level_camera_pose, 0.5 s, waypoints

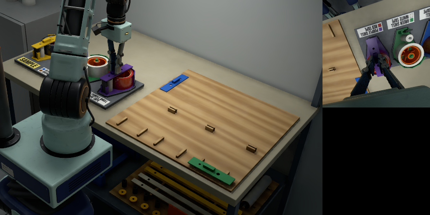R -113 850 1476, -1 100 -1, -79 0 61, 13. Base. Camera 954, 4 57 82, 100 -7 0
R472712619499600499421500561013 B500500500

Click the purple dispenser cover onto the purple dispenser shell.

R472714619499600499421500561000
